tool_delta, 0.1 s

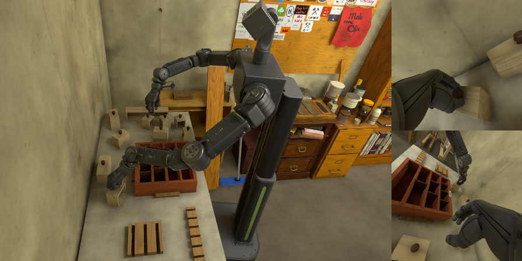R -158 837 1246, 0 100 0, -38 -1 -92, 30, tips 13 18 105, 20 61 105, 5 61 105, -8 34 55, -18 33 50. L -278 976 809, 0 100 1, 87 -1 49, 8, tips 13 -30 104, 20 -51 105, 5 -51 105, -9 -34 50, -18 -34 44. Base. Camera 1068, 5 61 79, 100 -9 0

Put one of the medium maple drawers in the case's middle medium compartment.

R500500500500500500501t500499500m501500500r500500499l500500500 L500500473500500500492t501485494i498509497m500508497r500500500l500500500 B500500500
